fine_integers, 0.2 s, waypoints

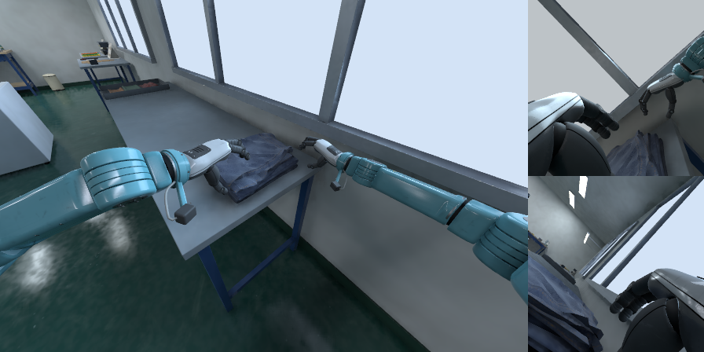R 737 -159 123, 60 42 -68, 56 39 73, 58, tips 15 10 125, 21 83 126, 4 83 126. L 518 71 223, 44 -31 -85, -69 48 -53, 83, tips 15 3 124, 21 -96 126, 4 -96 125. Base. Head 0 40. Camera 188 0 489, 77 0 -64, 0 -100 0
73724,-15865,12297,11928,22911,9941,5775,1468,1030,12474,2119,8293,12560,391,8317,12583,51805,7141,22312,-12918,24762,-7169,8343,1497,266,12440,2134,-9582,12558,392,-9572,12516,0,0,0,-4,6985

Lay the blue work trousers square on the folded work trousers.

74363,-16900,12706,11883,23174,9827,8219,1471,-208,12471,2118,9624,12555,392,9553,12579,51795,7134,22324,-12914,24767,-7170,8349,1509,273,12433,2129,-9605,12554,397,-9594,12516,6,-2,0,4,6985
